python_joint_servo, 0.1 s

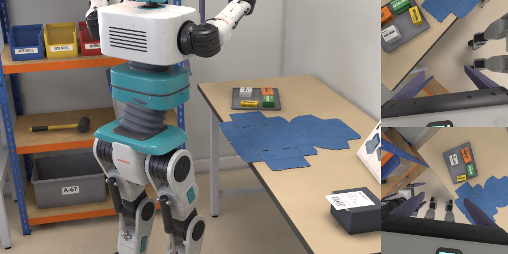R joints 103 -2 -68 54 89 -115 59, 508 8 382, 0 0 -100, 0 -100 0, 128. L joints 106 46 -119 111 101 -56 -24, 429 145 135, 3 -26 -97, -99 -12 0, 128. Torso joints 389. Base. Camera -1373 -1185 857, 75 53 -40, 57 -82 -2
right.servo_j([1.806, -0.030, -1.183, 0.950, 1.548, -2.013, 1.022])
right.gripper.move(0.128)
left.servo_j([1.846, 0.799, -2.073, 1.946, 1.758, -0.982, -0.417])
left.gripper.move(0.128)
torso.move(0.389)
base.move(0.000, 0.000, 0.000)

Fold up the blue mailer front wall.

right.servo_j([1.806, -0.029, -1.183, 0.951, 1.548, -2.014, 1.022])
left.servo_j([1.846, 0.800, -2.073, 1.949, 1.755, -0.981, -0.414])
base.move(0.000, 0.000, -0.125)
